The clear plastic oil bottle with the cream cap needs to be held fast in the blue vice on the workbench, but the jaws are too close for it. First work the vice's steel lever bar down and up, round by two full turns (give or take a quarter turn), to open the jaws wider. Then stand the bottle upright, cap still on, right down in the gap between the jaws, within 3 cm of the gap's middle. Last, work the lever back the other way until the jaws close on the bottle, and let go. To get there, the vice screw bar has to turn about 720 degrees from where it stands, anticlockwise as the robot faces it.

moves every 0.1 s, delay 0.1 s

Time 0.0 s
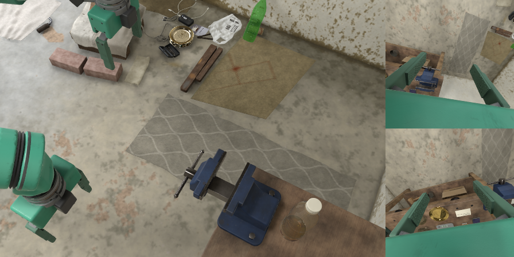C561 R440685302499600501548499588104e354657316 L460670396500600502548499588104e378642423

hold
B503500503
B512498511
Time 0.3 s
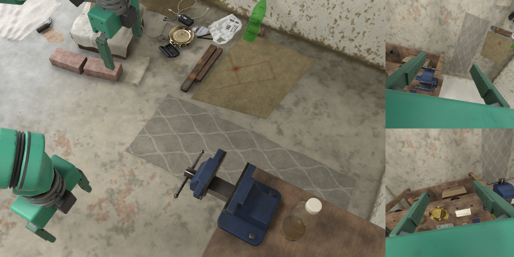C561 R441685303499600501548499588104e354657316 L460670396500600502548499588104e378642423

B525497522
B538495533
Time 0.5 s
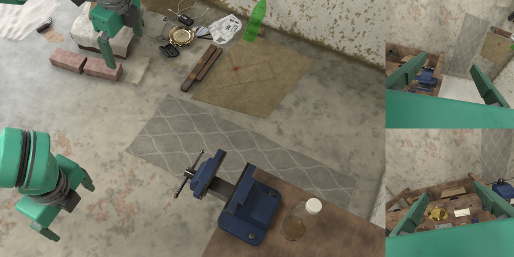C561 R446686303499600501545499589104e359657313 L463670397499600502545499589104e380642422

B549495542
B558494551
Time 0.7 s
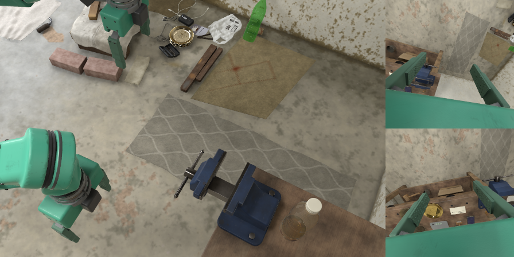C561 R458685303499600501540499592104e370657309 L469670398499600502540499592104e385642418

B563494556
B567494559
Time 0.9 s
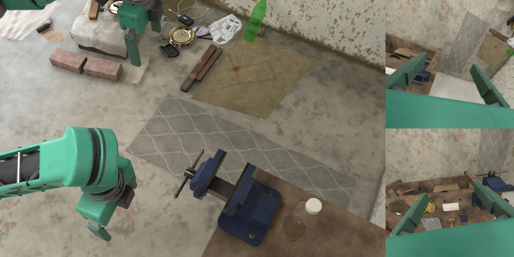C561 R474685305499600501533499595104e386657304 L478670401500600502533499595104e392642414

B568494560
B566495558
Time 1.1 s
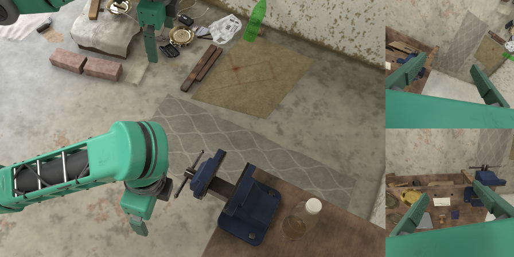C561 R495685309499600501522499597104e404657300 L489670405499600501522499597104e400642410

B562495555
B555495549
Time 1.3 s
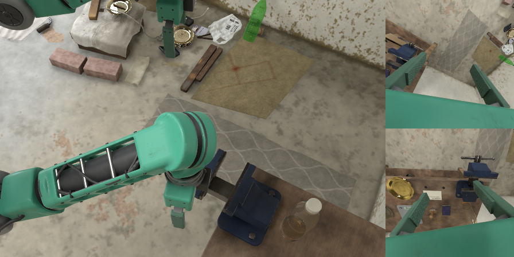C561 R507685313499600501516499599104e420657297 L495670408499600501516499599104e408642407

B545495540
B534496530
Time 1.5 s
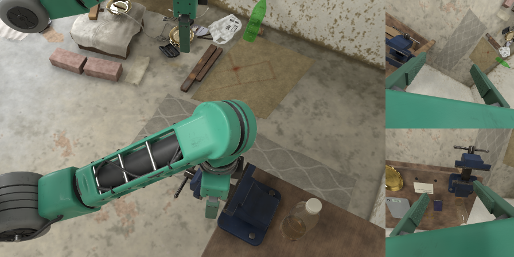C561 R519685318499600501510499599104e433657297 L501670412499600501510499599104e414642405

B522497520
hold
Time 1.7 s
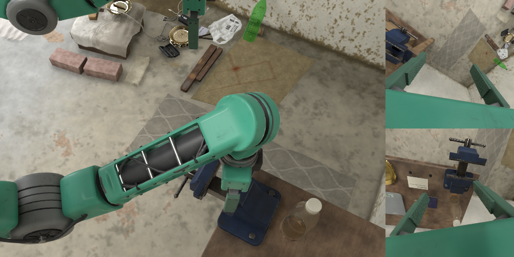C561 R525685320499600501507499600104e440657296 L504670414499600501507499600104e417642404

hold
hold
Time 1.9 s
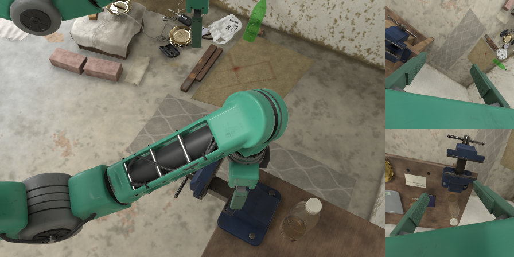C561 R525685321499600501507499600104e440657296 L504670414499600501507499600104e417642404

R502506493494495498500 L499505498505504500460 B501500501
R506512487488489496500e495503502 L499510495510509500460
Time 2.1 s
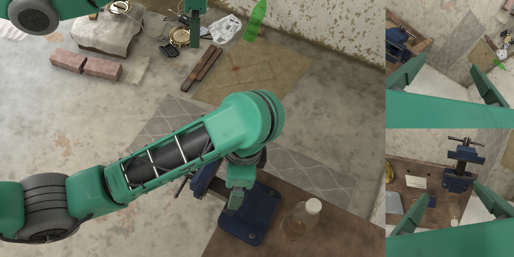C561 R525686320500600498505502600104e440658297 L504671414499600503508497600104e417643404

R508518482483484495500e491504503 L498515493514513500460
R511517481482482494500 L498516492516515499500
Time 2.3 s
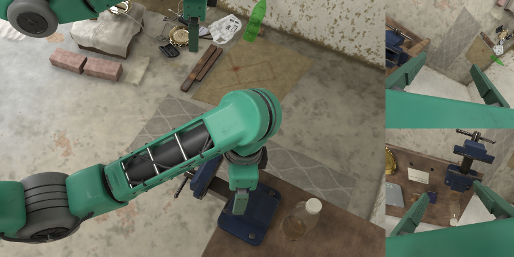C561 R527689316504599487494513599104e439658297 L503673413499599513517487598100e415645404

R513516480480481493500 L499516492518516499460
R516513480480480492500 L500515491519517498460
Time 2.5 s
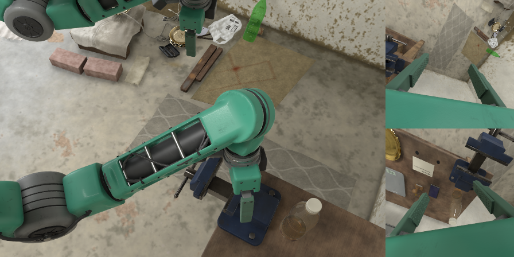C561 R529693312511596475482526595104e437660298 L503677411502597525527475593083e413647403

R518511481479479491500 L501514491519517498460
R519509482480478491500 L500514491519518498460
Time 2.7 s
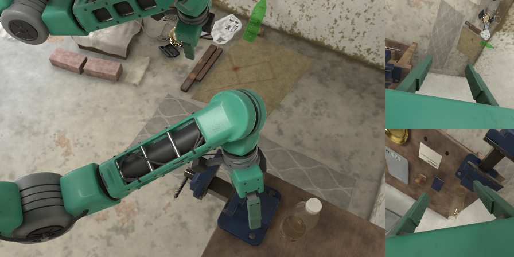C561 R533695308520591464471540587104e434662298 L503680410507593537538463585065e411650404

R519508484480478492500 L500515491519518499460
R519507483480478492500 L500516491519518499460
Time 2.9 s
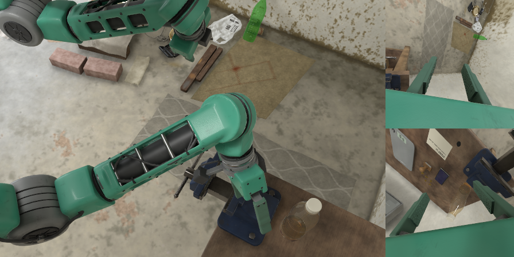C561 R537697305531584456461553575104e431664297 L503683408513587548548452574047e408652405

R519505483480478492500 L501515490518517498460
R518504483481478492500 L501515489518518498461
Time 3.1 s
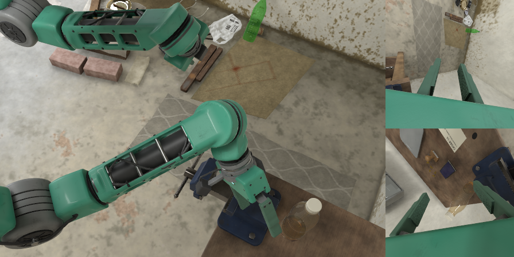C561 R542698301545574450452568556104e427666296 L504686406523578558557441557025e405653406

R517505484481478492500 L501516489518518499500
R515506484480478492500 L501516489519518499500e490502511
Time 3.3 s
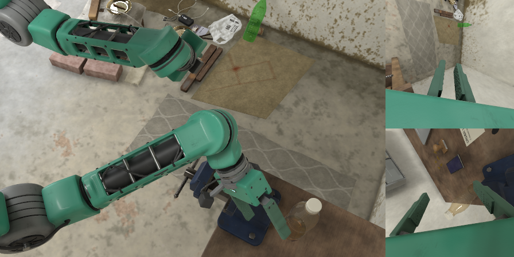C561 R545699299554567449450574544104e423668294 L504689404529572563562436545011e403655408

R512506484480477493500 L501516489519518498500
R509505484480477493500 L500517489518519498500
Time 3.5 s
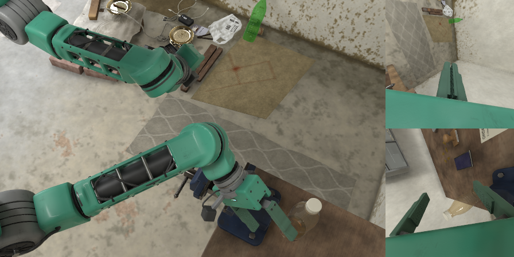C561 R548700295567555450448583520104e418670291 L504693401540560569566429524000e401655410

R506504485480478494500 L500517488518519498500
R503504486480478494500 L501516487518518498500
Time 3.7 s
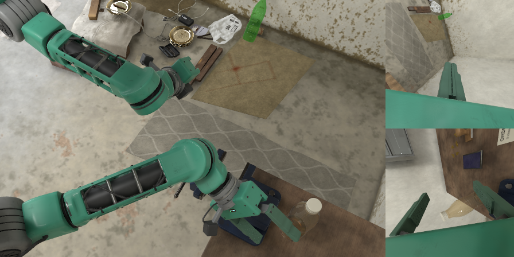C561 R549701293574547453449586506104e412671289 L504695400547554570567427511000e399656413

R501504489480477495500 L501516487518519498500
R498505491480477495500 L501515486517519498500
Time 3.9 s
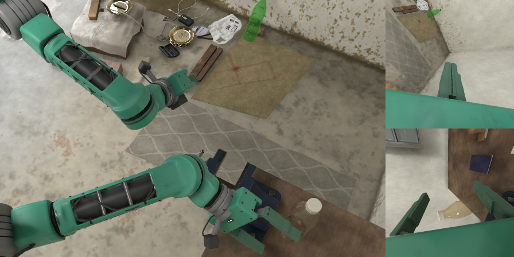C561 R549702291583539459453587486104e406672286 L505698397557544569567426493000e399657415

R497504494480478495500 L499516487517519498500
R495503497480478495500 L500514486517519497500
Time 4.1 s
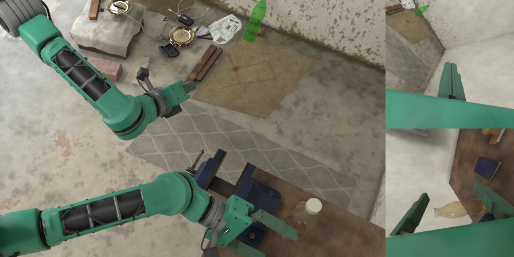C561 R549702289590531468459585467104e400672285 L505701394566535566563427475000e398657417

R495503500480477496500 L500515486518519497500
R494504504481477496500 L500515485517519497500
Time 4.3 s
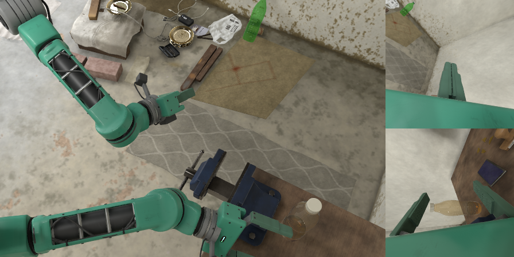C561 R547703289595524479468580449104e395672284 L505704391575526561558430458000e397658420

R496504508481478496500 L499516484517520498500
R497504511481477495500 L499516483517520498500
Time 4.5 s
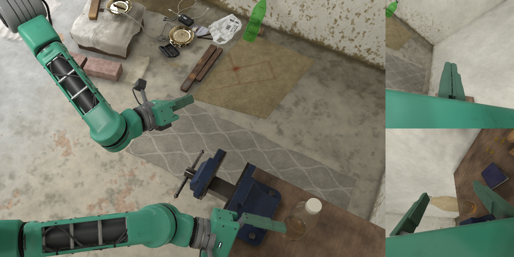C561 R546704291598520491479573435104e392672284 L505707388583518552550435443000e397658422

R499503514481477495500 L497516482517520497500
R501504514481477495500 L497516480516520497500
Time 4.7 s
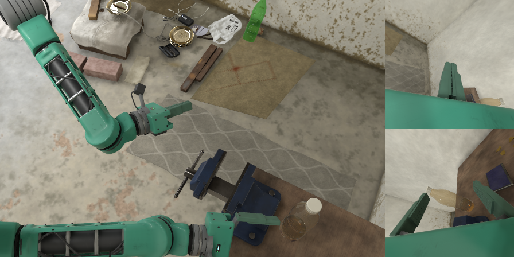C561 R546705293599516504493564423104e392670285 L504710385590511542540442429000e396659424

R503504515481477496500 L497516480516520497500
R506505515481477496500 L498516479517519498500
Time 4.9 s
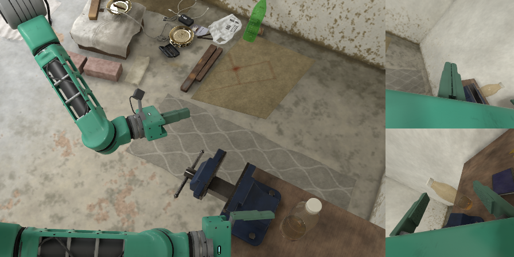C561 R547706297597514521511550414104e394668286 L504714380596503527525453416000e396659425

R508506514481477496500 L497516477517520498500
R510507513481477495500e527499499 L496516476517520498500
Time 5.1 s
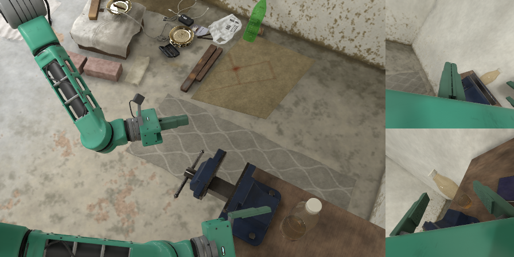C561 R548707299594514531523541412104e399668286 L504716376598501518516460410000e396660426

R511507510481477496500e532498496 L494518478518519498500
R511508506481477496500e536497494 L494518477518519497500
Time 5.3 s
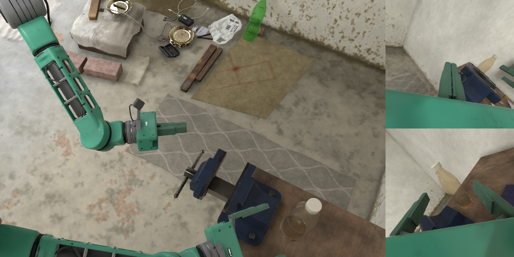C561 R550709302589516543538528412104e405667286 L502720371600498504504472404000e395660426

R511507501481478497500 L495519478517518498500
R510507498482479498500 L494520481516516499500
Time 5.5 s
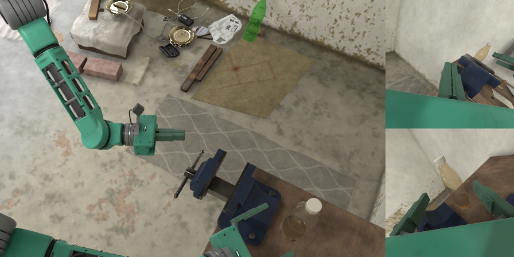C561 R552710302582520554552516416104e412667284 L501724367600497491491484402000e394661425

R508505496484482499500 L494518484514513500500
R505505494488486499500 L495516487512511500500
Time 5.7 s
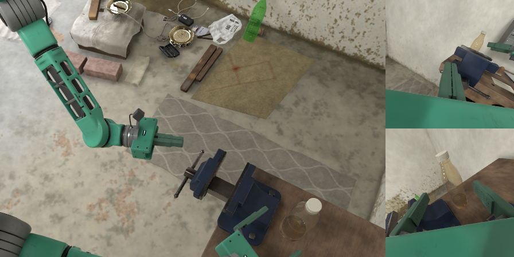C561 R554711301574526562563505422104e419666282 L500727363598498482482494402000e394662425

R502503496493491500500 L497510493507507500500
L499504498503503500500
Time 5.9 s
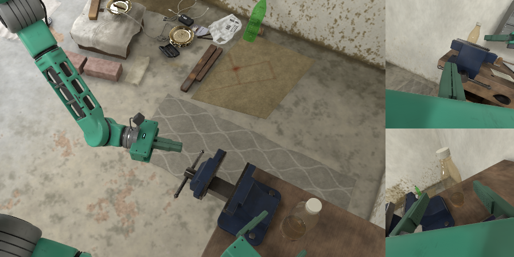C561 R554712300570529565568501427104e423665281 L500730361597499476476500403000e393662424

hold
hold
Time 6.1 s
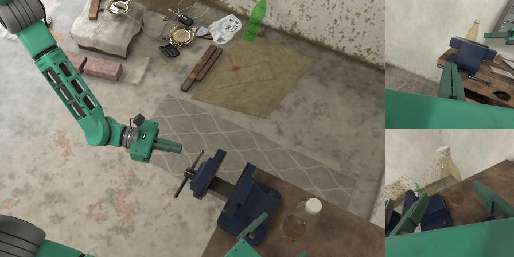C561 R554712300569530566569501427104e423665281 L500730361597499476476501403000e393662424

hold
R506503505 L504500498
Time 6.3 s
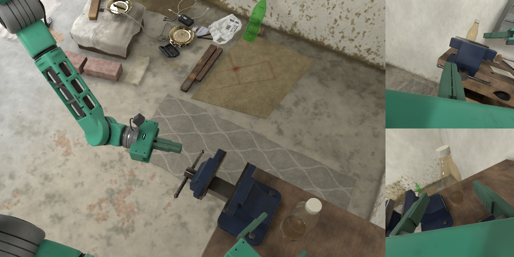C561 R554712300569530566569501427104e423665281 L500730361597499476476501403000e393662424

R513506511 L508500496
R520508517 L513500494
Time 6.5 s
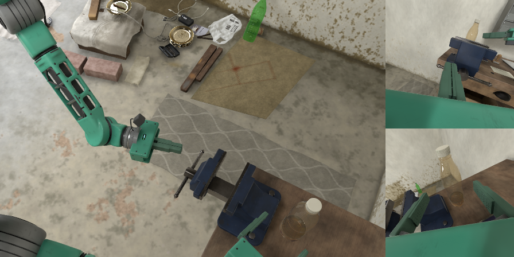C561 R556714302569530566569501427104e425665281 L501730360597499476476501403000e393663423

R524508520 L515501493
R525511523 L516502492
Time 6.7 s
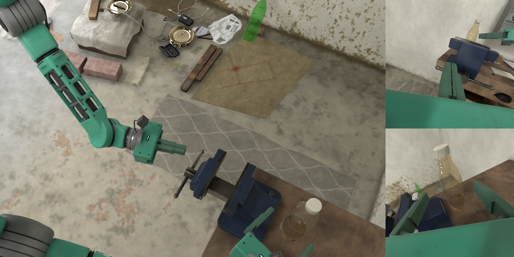C561 R561715306569530566569501427104e430664281 L504730359597499476476500403000e394664421

R525512523 L517501492
R522511521 L515500492
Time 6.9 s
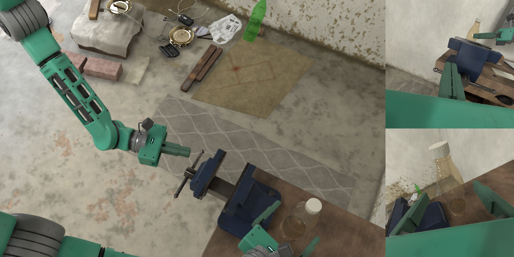C561 R566718311569530566569501427104e436663281 L507730357597499476476501403000e396665418

R519510518 L513501493
R516507515 L510501494
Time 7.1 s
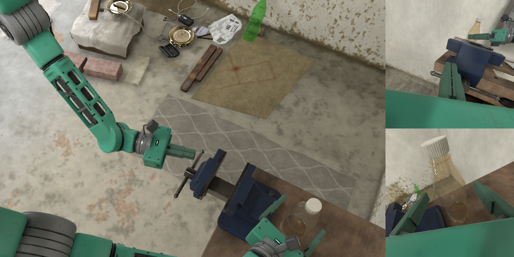C561 R570720315569530566569501427104e441661282 L510731356597499476476501403000e397665417

R514505511 L509500496
R508502506 L505501498
